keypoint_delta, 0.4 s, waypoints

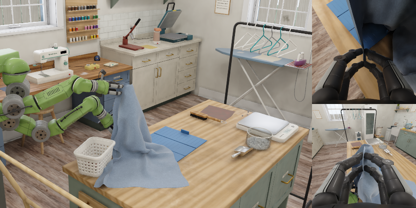R -162 627 1820, 78 24 58, 59 -1 -80, 0, tips 19 -5 148, 18 6 146, -18 4 147, -18 -5 147. L -170 922 1893, 59 78 22, 24 9 -97, 0, tips 18 5 148, 18 -9 148, -18 -5 147, -18 5 147. Camera 1924, 2 36 93, 100 -5 0

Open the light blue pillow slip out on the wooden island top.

R500500500497500504502499496t500536474i500455464m500457463r500544463 L500500500t500464473i500549460m500545462r500455462
